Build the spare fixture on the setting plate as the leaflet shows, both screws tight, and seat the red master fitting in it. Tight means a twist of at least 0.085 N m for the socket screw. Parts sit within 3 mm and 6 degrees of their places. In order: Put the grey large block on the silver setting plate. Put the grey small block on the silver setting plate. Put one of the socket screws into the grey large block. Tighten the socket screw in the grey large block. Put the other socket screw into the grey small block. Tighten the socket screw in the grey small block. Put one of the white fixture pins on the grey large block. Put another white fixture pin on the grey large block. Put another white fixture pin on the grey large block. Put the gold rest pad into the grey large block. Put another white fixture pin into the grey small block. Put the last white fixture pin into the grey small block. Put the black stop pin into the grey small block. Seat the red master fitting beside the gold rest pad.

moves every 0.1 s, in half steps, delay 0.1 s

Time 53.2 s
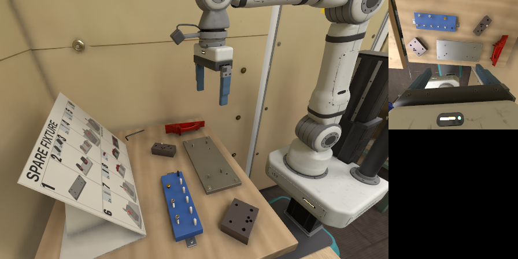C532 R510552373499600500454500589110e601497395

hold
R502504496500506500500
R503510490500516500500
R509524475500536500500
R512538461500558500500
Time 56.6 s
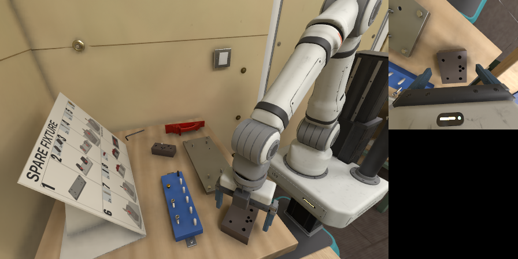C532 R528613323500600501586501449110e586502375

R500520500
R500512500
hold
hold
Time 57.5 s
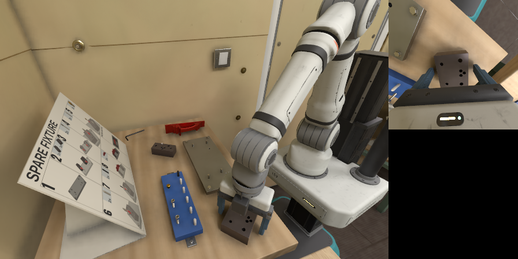C532 R528617323500600501586501449089e584503373

hold
R500500500
hold
hold
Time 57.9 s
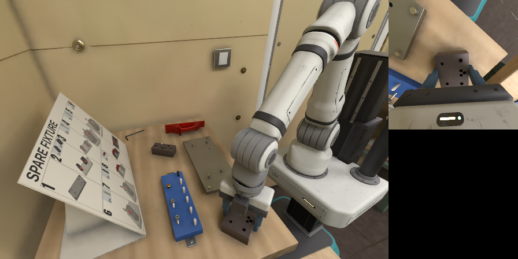C532 R528617323500600501586501448069e584503373

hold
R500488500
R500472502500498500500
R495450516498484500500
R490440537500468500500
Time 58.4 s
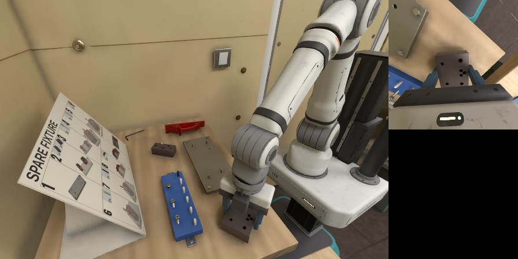C532 R527613324500600500588501452069e586502375

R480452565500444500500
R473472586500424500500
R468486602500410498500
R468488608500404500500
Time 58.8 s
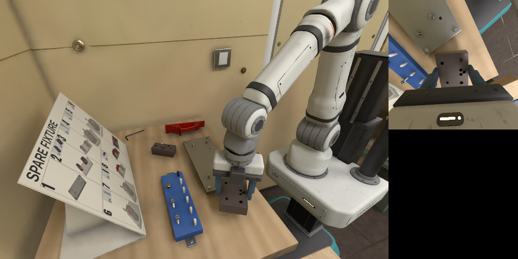C532 R523606336499600500599501489064e589500382

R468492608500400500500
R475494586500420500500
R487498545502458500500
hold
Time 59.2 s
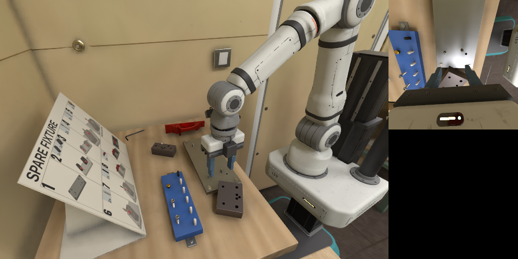C532 R517604356500600499588501548057e591499389

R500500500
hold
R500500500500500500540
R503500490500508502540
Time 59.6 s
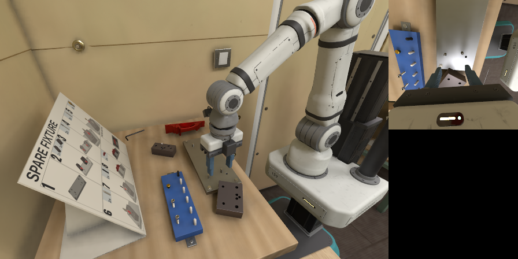C532 R517604356500600500588500548057e591499389

R507498480502520504540
R510496461506538506540
R515496447508554506539
R516500437508562508500
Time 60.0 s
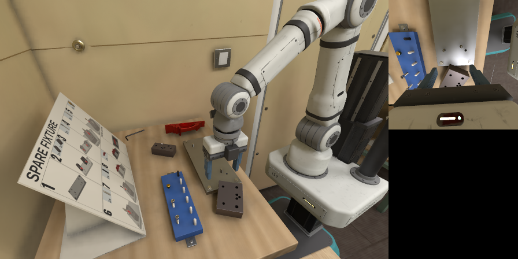C532 R519604351497600503595502532084e592499388

R517502439510560507500
R515504449508550506500
R512504461506540504500
R509502475504528502500
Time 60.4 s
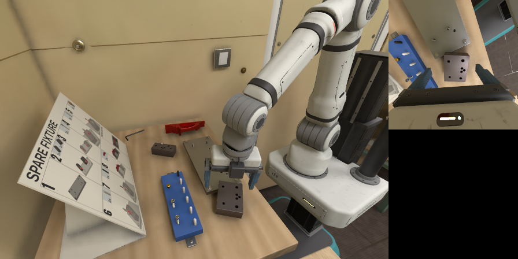C532 R522604339495599510600505494109e590500382

R505502486502516500500
R502500492
R502500498500502500500
hold
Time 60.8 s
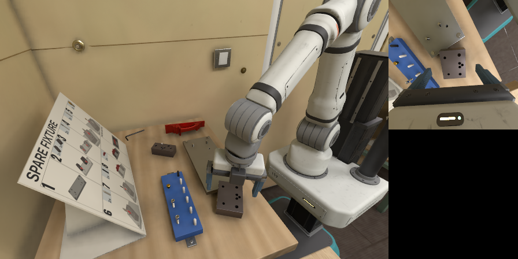C532 R523605336496599512599506484109e589501380

hold
hold
R500508502
R500520502
R500534504
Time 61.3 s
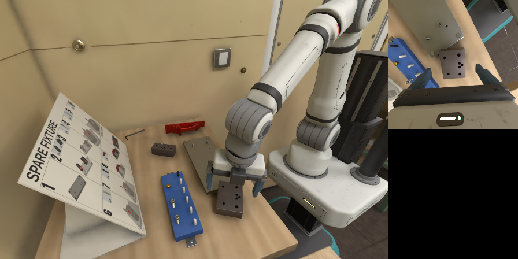C532 R523605336496599512599506484109e589501380

R498542504500500502500
R498538504
R500530504
R500518502
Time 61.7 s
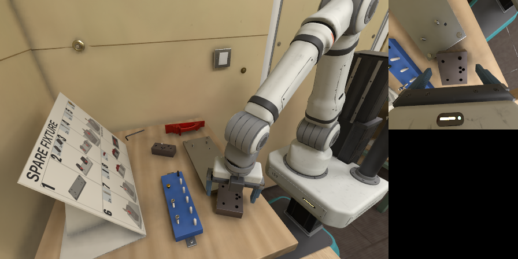C532 R523613337495599513598507484109e586502378

R500512502
hold
hold
hold
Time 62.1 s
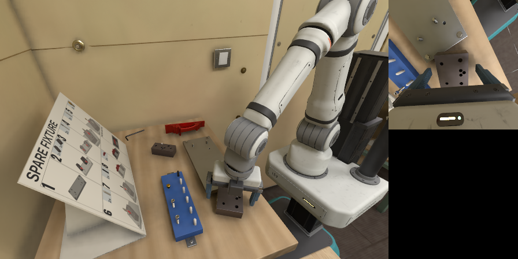C532 R523615338495599512598507484109e585502377

R500500500500500500460
R500500500500500500460
R500500500500500500460
R500500500500500500460
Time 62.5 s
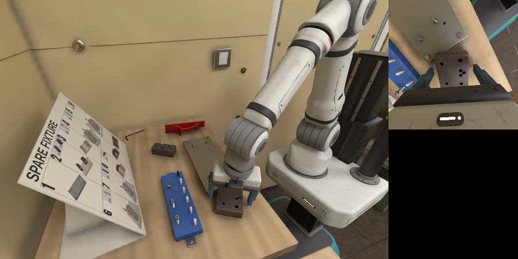C532 R523615338495599512598507484094e585502377

R500500500500500500468
hold
R500498500
hold
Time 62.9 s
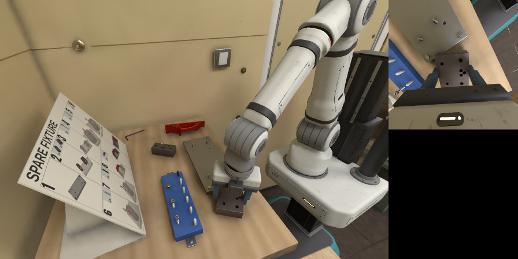C532 R523615338495599512598507484069e585502377

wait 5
R500496500
hold
hold
hold
R502486500
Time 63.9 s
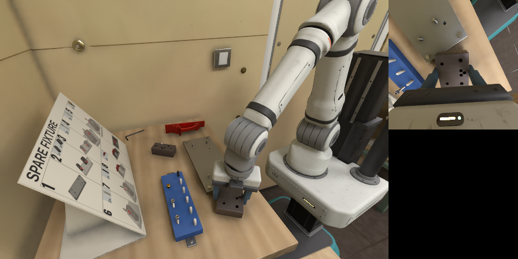C532 R523615338495599512598507484069e585502377

R500472500500498500500
R497452510500484500500
R492442529498466498500
R483450559496442496500
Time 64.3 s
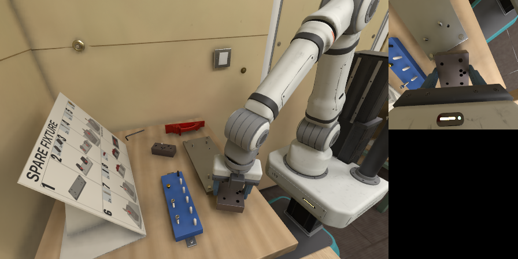C532 R522609339495599512599507491069e587501379

R475472584496424496500
R470488598496410496500
R468490600496404494500
R470488604498402494500
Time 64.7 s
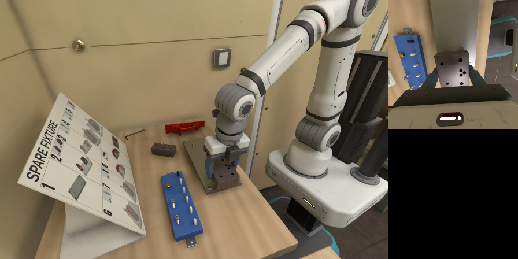C532 R516603358493600504586504550069e594498390

R470490604498404494500
R470490604500404494500
R470490604502402494500
R470490604502402494500
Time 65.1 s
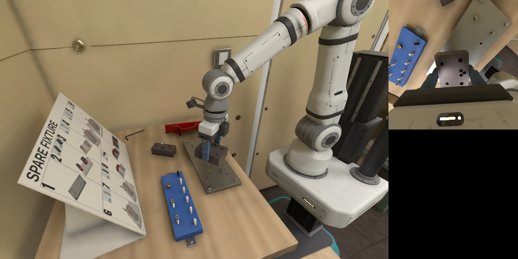C532 R510601379496600499536502593069e593498394

R472490602502406494500
R473492590504418496500
R478498573504432498500
R487510549504454498500
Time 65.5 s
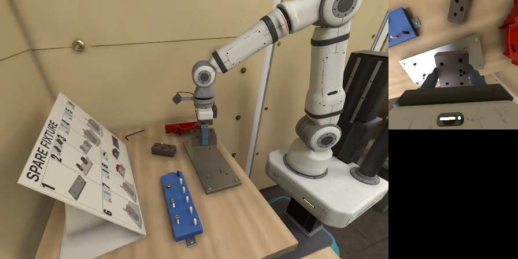C532 R505600395499600499485501599069e589499397

R492522529502474498500
R497522510502488500500
R498514502
hold
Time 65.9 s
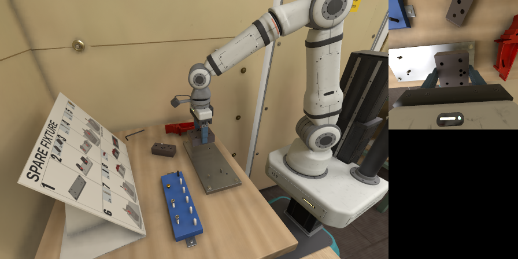C532 R503604400500600500468500595069e585500398

hold
hold
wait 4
R502510500
R502520502
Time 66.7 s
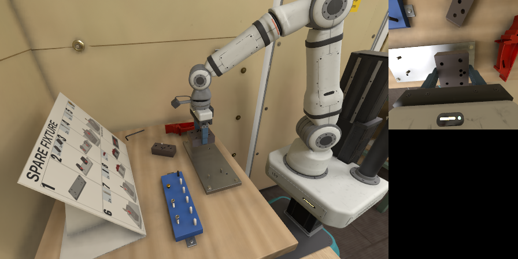C532 R503605400500600500468500595069e585500398

R502528502500502500500
R502528500
R502526500
R500524500
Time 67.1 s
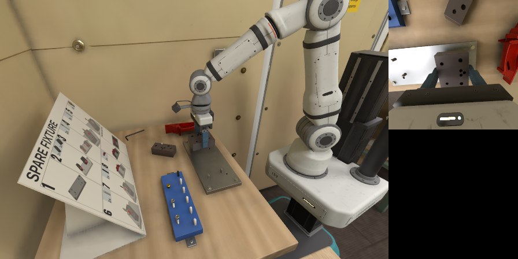C532 R504610400500600500469500595069e583501398

R500518500
R500512500
R500504500
hold
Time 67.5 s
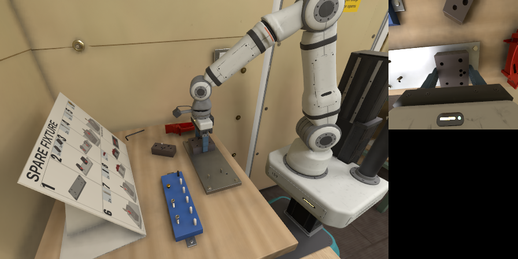C532 R504614400500600500469500595069e581501398

hold
R500504500500500498513
hold
hold
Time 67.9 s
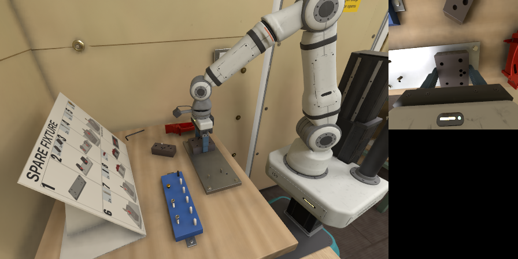C532 R504614400500600500469500595080e580501399

hold
R500492500
R500482500
R500462500
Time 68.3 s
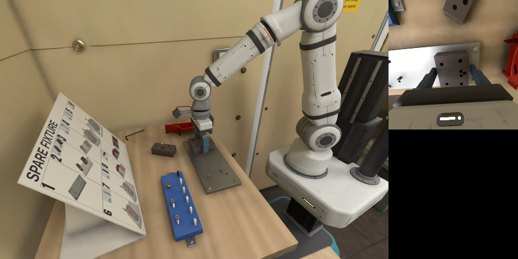C532 R504614400500600500469500595082e580501399

R498440500
R484434499500506500500
R462442496500518500500
R434464494500530500497
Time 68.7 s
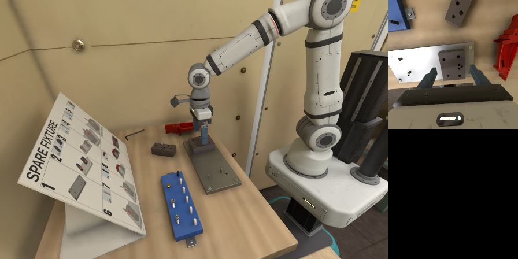C532 R501601400500600500474500596082e584500398

R407486493500540500500
R391502492500546500500
R387508490500548500500
R397510490500544500500
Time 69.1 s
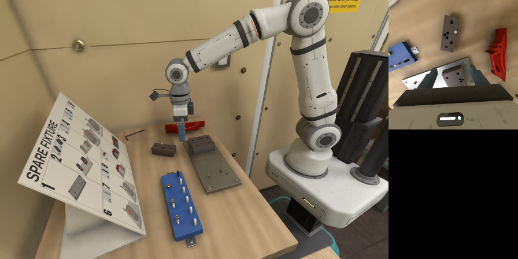C532 R483600399501600500499500600079e572504398

R417510493500538502500
R442516495500526502500
R466522498500516502500
R484524499
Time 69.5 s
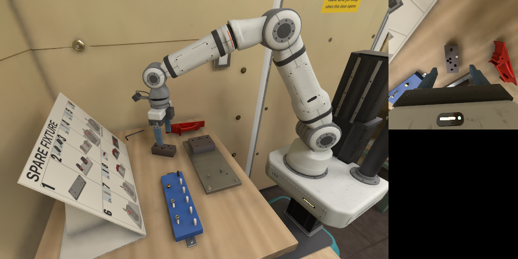C532 R468603397500600500523500597079e555513398

R494520500
R500510500
hold
hold
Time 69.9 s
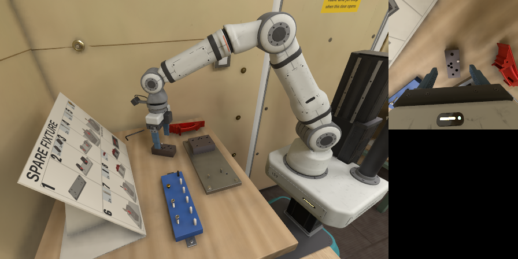C532 R467606397500600500524500597079e554514398

hold
hold
R500510500
R500520500
R500534500500502500500
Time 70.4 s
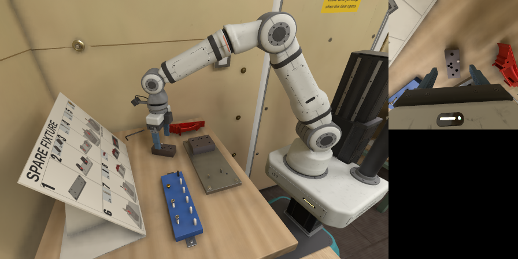C532 R467607397500600500524500597079e554514398

R500542500
R500542500
R500532500
R500520500
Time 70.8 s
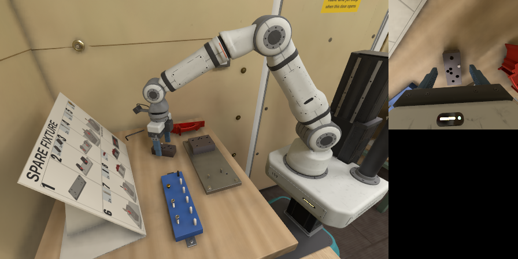C532 R467616397500600500525500597079e551516398

R500512500
hold
hold
R502498500500500500460
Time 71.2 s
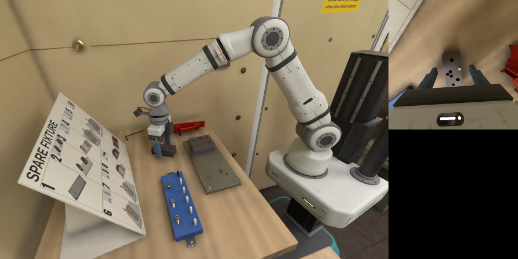C532 R467617397500600500525500597079e551517398

R502500500500500500460
R500500500500500500460
R500500500500500500460
R500500500500500500464
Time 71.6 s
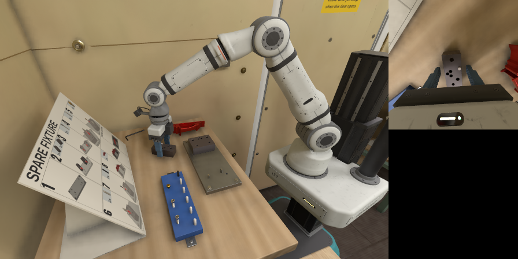C532 R467617397500600500525500597059e551517398

hold
hold
hold
hold
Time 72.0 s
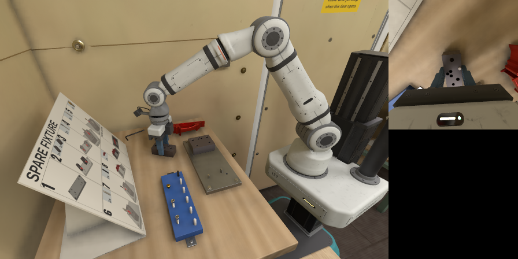C532 R467617397500600500525500597039e551517398

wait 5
R500490500
R500474498
R504450496
R511436487
R526438472
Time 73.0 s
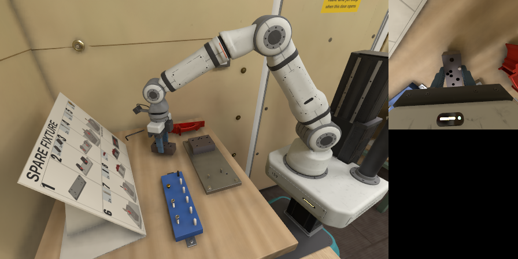C532 R467613396500600500525500597039e552515397

R541452454
R560470436500498500500
R574482424500494500500
R586490421500486498500
